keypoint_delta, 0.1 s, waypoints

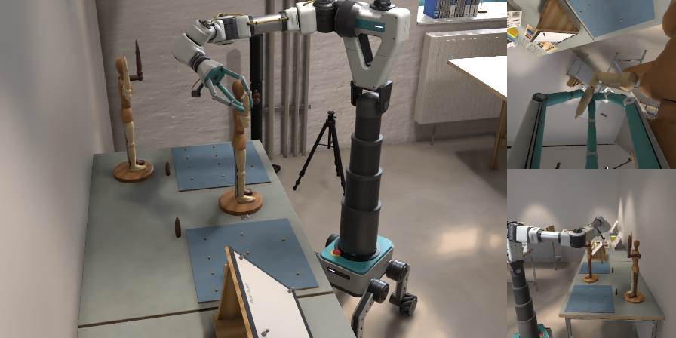R -22 654 1626, 66 40 -64, 70 0 72, 12, tips 0 -24 200, 6 4 200, -6 4 200. Base. Camera 1050, 0 47 88, 100 0 0

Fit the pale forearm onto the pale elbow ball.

R500500499509501510492501492t500510498i497492498m503495499 B500501500
